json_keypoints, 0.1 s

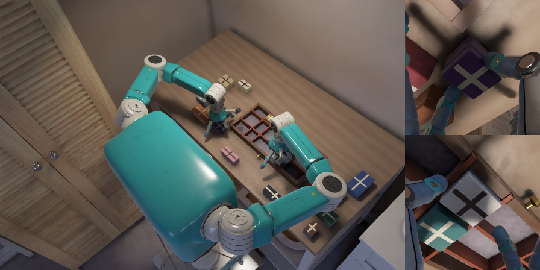R 440 -76 66, 0 0 -100, 0 100 0, 66, tips 0 -40 123, 96 0 109, 0 40 123, -96 0 108. L 371 220 41, 0 0 -100, 0 -100 0, 35, tips 0 24 123, 76 0 122, 0 -24 123, -81 0 120. Base. Camera -121 -517 1261, 27 50 -82, 77 -62 -13
{"right": {"points": [440.2, -76.2, 185.9, 439.8, -119.4, 66.0, 440.1, -33.2, 65.9], "thumb": [0.0, -39.9, 123.4], "index": [95.9, 0.0, 108.5], "middle": [0.0, 39.7, 123.0], "ring": [-96.0, 0.0, 108.4]}, "left": {"points": [371.5, 219.5, 160.9, 371.1, 192.5, 40.8, 371.1, 247.2, 41.0], "thumb": [0.0, 23.8, 122.9], "index": [76.3, 0.0, 121.9], "middle": [0.0, -24.2, 123.1], "ring": [-80.6, 0.0, 120.2]}, "base": [0.0, 0.0, 0.000]}

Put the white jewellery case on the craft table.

{"right": {"points": [440.5, -76.4, 182.0, 440.0, -119.1, 62.0, 440.6, -33.8, 62.0], "thumb": [0.0, -37.5, 123.5], "index": [95.6, 0.0, 108.9], "middle": [0.0, 37.9, 123.0], "ring": [-95.5, 0.0, 108.9]}, "left": {"points": [371.8, 219.5, 160.5, 371.4, 199.8, 40.4, 371.4, 239.9, 40.5], "thumb": [0.0, 13.1, 118.9], "index": [76.2, 0.0, 121.9], "middle": [0.0, -9.2, 117.1], "ring": [-84.2, 0.0, 117.8]}}
